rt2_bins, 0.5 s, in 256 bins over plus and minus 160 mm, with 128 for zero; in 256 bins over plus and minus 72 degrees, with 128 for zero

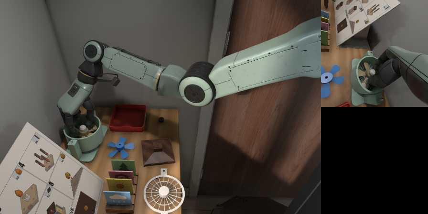R 765 -164 837, 1 -2 -100, 68 74 -1, 16, tips 19 32 149, 20 81 150, 8 53 87, -13 48 80. Base. Camera 468 411 1426, 3 -76 -65, -100 -4 0

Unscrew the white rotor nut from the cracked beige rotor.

0 128 128 128 129 128 76 220 128 128 128 128 128 128 128 128 129 128 128 128 128 128 128
